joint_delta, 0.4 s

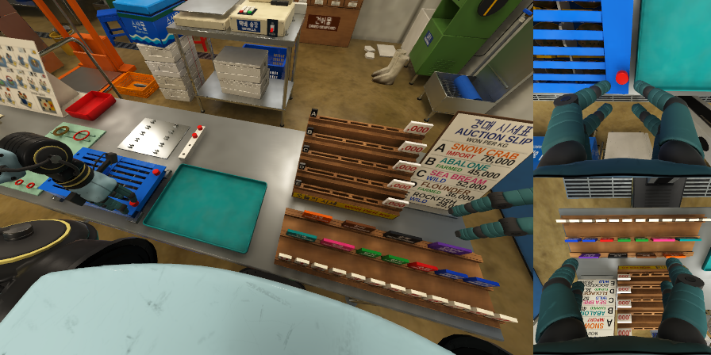R joints 109 90 -71 136 119 -115 -38, 283 -312 313, 0 0 -100, 0 100 0, 112, tips 19 -66 131, 19 66 131, -19 66 131, -19 -66 131. L joints 51 130 -78 133 -85 59 -86, 225 476 103, 0 0 -100, 0 -100 0, 29, tips 19 23 131, 19 -23 131, -19 -22 131, -19 22 131. Torso joints 686. Base. Camera 124 18 573, 52 14 -84, 25 -97 0

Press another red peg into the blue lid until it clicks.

R500501500500499501499500t500500500i500500500m500500500r500500500 L519510511503515527491501t500500500i500500500m500500500r500500500
